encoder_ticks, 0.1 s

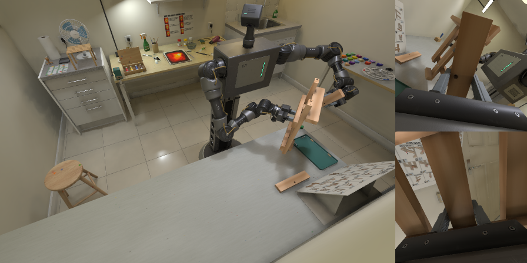R joints 32 2 -82 121 59 -45 -7, 476 117 296, 82 57 0, -57 82 0, 48. L joints 79 81 -111 98 11 73 -81, 421 364 298, 0 -100 0, -87 0 49, 47. Torso joints 787. Base. Camera 921 -689 975, -64 26 -73, 40 92 -2
2414,2073,1113,3427,2719,1540,1964,48,2950,2973,789,3167,2175,2879,1127,47,787,0,0,2048

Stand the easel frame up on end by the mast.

2413,2070,1115,3431,2722,1541,1956,38,2952,2976,789,3171,2173,2878,1126,38,788,0,0,2048
